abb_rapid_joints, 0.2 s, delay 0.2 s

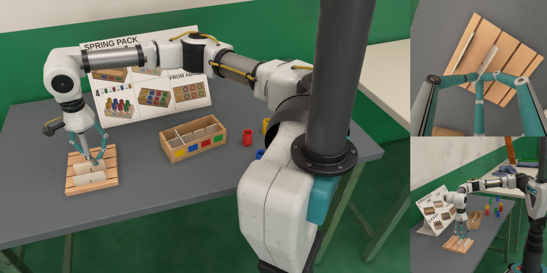R joints 90 22 -81 75 -97 96 -84, 612 -15 56, 0 0 -100, 73 -69 0, 0, tips 0 -6 199, 4 5 198, -4 5 199. Torso joints 279. Base. Camera -19 341 713, 41 -62 -67, -85 -52 -3
MoveAbsJ [90.3,21.5,-80.7,74.7,-97.2,95.8,-84.2], vmax, fine, tool0;
g_MoveTo 0.0;
Set_thumb [0.0,-5.7,198.8];
Set_index [4.0,4.6,198.1];
Set_middle [-4.3,4.5,198.5];
Set_torso [278.9];
Set_base [0.0,0.0,0.0];

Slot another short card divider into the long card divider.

MoveAbsJ [94.4,24.1,-78.3,77.9,-93.9,100.6,-78.4], vmax, fine, tool0;
g_MoveTo 23.8;
Set_thumb [0.0,14.6,190.5];
Set_index [-16.6,-11.3,187.2];
Set_middle [16.4,-12.0,186.7];
Set_base [0.1,-0.1,0.0];
